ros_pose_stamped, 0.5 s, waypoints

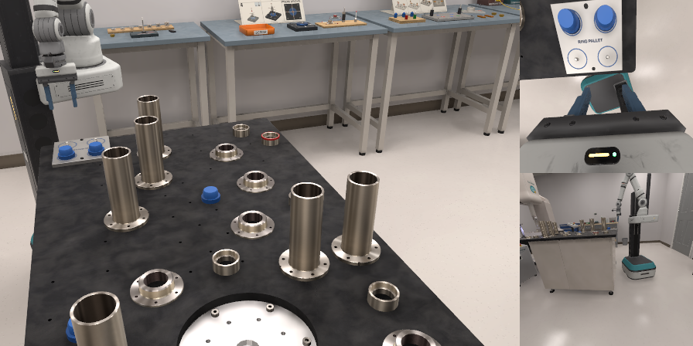R -106 -304 917, -2 -8 -100, -96 28 0, 58. Base. Camera -439 -1819 1420, 52 72 -46, 81 -58 -1
pose: {position: {x: -0.1057, y: -0.3041, z: 0.9172}, orientation: {x: 0.598, y: -0.800, z: 0.026, w: 0.034}}
gripper: {position: 0.0581}
base: {forward: 0.0000, left: 0.0000, turn_left: 0.000}

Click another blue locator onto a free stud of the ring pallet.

pose: {position: {x: -0.1063, y: -0.3042, z: 0.9168}, orientation: {x: 0.599, y: -0.799, z: 0.026, w: 0.035}}
base: {forward: -0.0674, left: -0.0029, turn_left: 0.149}
